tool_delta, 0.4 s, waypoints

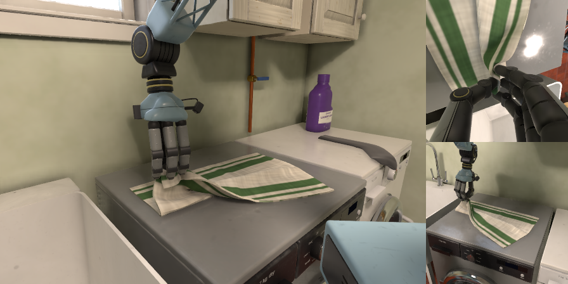R -105 231 575, 8 98 -18, 39 -20 -90, 3, tips 0 -11 175, 30 3 176, 0 15 180, -30 0 176. Camera 326, 0 28 96, 100 0 0

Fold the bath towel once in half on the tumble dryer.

R491449532499500499497t500509496i500499499m500491497r500500500
